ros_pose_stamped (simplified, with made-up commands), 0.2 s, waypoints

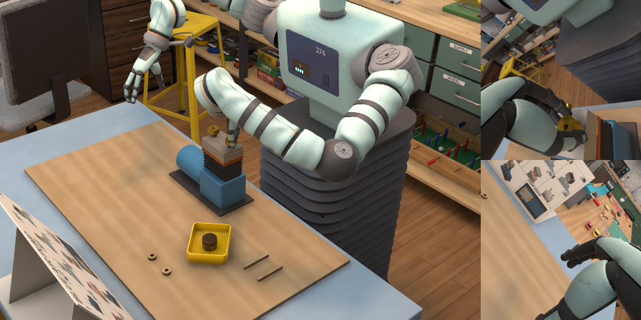R 473 -208 1049, 0 0 -100, 99 17 0, 81, tips 12 -10 103, 18 89 104, 3 89 105. L 400 42 1006, 1 0 -100, 78 63 1, 21, tips 20 -22 105, 19 -55 105, 3 -56 105. Base. Camera 1161 1010 1767, -53 -65 -55, -78 63 1
right_pose: {position: {x: 0.4730, y: -0.2085, z: 1.0493}, orientation: {x: -0.646, y: -0.763, z: 0.001, w: 0.000}}
right_gripper: {position: 0.0806}
right_thumb: {thumb_x: 0.0123, thumb_y: -0.0103, thumb_z: 0.1032}
right_index: {index_x: 0.0177, index_y: 0.0892, index_z: 0.1042}
right_middle: {middle_x: 0.0031, middle_y: 0.0895, middle_z: 0.1052}
left_pose: {position: {x: 0.4002, y: 0.0421, z: 1.0063}, orientation: {x: 0.429, y: 0.903, z: 0.003, w: 0.002}}
left_gripper: {position: 0.0207}
left_thumb: {thumb_x: 0.0198, thumb_y: -0.0223, thumb_z: 0.1047}
left_index: {index_x: 0.0189, index_y: -0.0554, index_z: 0.1055}
left_middle: {middle_x: 0.0032, middle_y: -0.0559, middle_z: 0.1055}
base: {forward: 0.0000, left: 0.0000, turn_left: 0.000}

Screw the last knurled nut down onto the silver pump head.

right_pose: {position: {x: 0.4741, y: -0.2099, z: 1.0485}, orientation: {x: -0.646, y: -0.763, z: 0.001, w: 0.001}}
right_thumb: {thumb_x: 0.0124, thumb_y: -0.0108, thumb_z: 0.1036}
right_index: {index_x: 0.0176, index_y: 0.0885, index_z: 0.1042}
right_middle: {middle_x: 0.0031, middle_y: 0.0897, middle_z: 0.1052}
left_pose: {position: {x: 0.4023, y: 0.0401, z: 1.0057}, orientation: {x: 0.241, y: 0.971, z: 0.004, w: 0.001}}
left_gripper: {position: 0.0233}
left_thumb: {thumb_x: 0.0198, thumb_y: -0.0203, thumb_z: 0.1047}
left_index: {index_x: 0.0189, index_y: -0.0564, index_z: 0.1055}
left_middle: {middle_x: 0.0032, middle_y: -0.0579, middle_z: 0.1055}
base: {forward: 0.0000, left: 0.0001, turn_left: 0.001}
